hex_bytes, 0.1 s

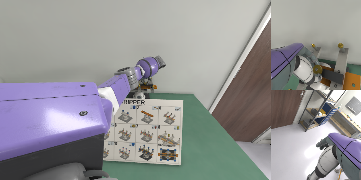R 461 41 -347, 0 100 0, 96 0 29, 96, tips 15 -12 123, 21 106 124, 4 106 125, -13 107 122. L 87 348 686, -2 100 2, 67 3 -74, 22, tips 15 -29 124, 24 -67 125, 6 -65 125, -10 -40 66. Base. Head 63 32. Camera 516, 0 52 85, 100 0 0

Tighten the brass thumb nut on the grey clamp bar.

8008008008008008000008008008008008008008008008008008008008008008007F67F782BF5980C7A27C87F58327EB7FE82F7E7800800800800800800800800
